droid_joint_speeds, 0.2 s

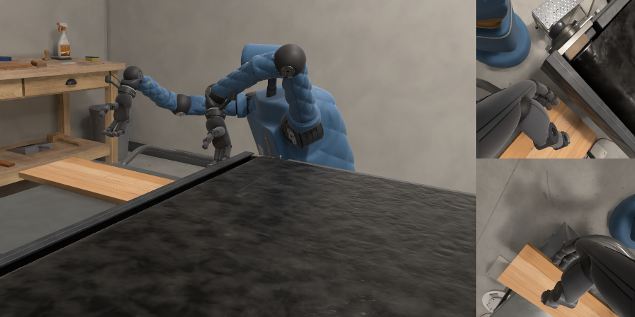R joints 107 16 -52 66 -108 85 -4, 809 -52 865, 63 71 -32, -23 -22 -95, 57, tips 17 10 124, 27 83 125, 6 84 125, -16 84 121. L joints -3 147 37 128 -72 85 101, 511 337 847, 57 70 -43, 56 6 83, 57, tips 17 -10 124, 27 -83 125, 6 -84 125, -16 -84 121. Torso joints 69. Camera 896 1791 1249, -30 -92 -26, -95 29 6

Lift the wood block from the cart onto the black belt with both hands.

[0.12, 0.13, -0.06, 0.29, 0.07, 0.03, 0.18, 0.41, 0.000, 0.000, 0.000, 0.000, 0.000, 0.000, 0.000, 0.000, 0.000, 0.000, 0.000, 0.000, 0.27, 0.01, -0.05, 0.14, 0.08, -0.04, 0.04, 0.41, 0.000, 0.000, 0.000, 0.000, 0.000, 0.000, 0.000, 0.000, 0.000, 0.000, 0.000, 0.000, -0.088]
